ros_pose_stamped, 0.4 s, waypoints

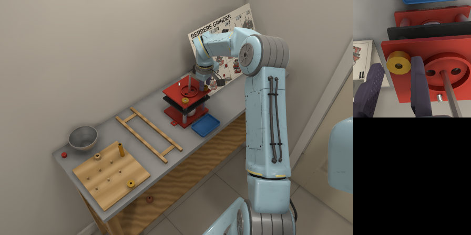R 559 -325 954, 0 0 -100, -13 99 0, 35. Base. Camera 19 331 1705, 49 -46 -74, -69 -73 0
pose: {position: {x: 0.5587, y: -0.3246, z: 0.9538}, orientation: {x: 0.063, y: -0.998, z: 0.000, w: 0.001}}
gripper: {position: 0.0349}
base: {forward: 0.0000, left: 0.0000, turn_left: 0.000}

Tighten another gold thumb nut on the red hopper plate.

pose: {position: {x: 0.5463, y: -0.3320, z: 0.9540}, orientation: {x: 0.472, y: -0.882, z: 0.001, w: 0.001}}
base: {forward: -0.0001, left: 0.0000, turn_left: 0.000}
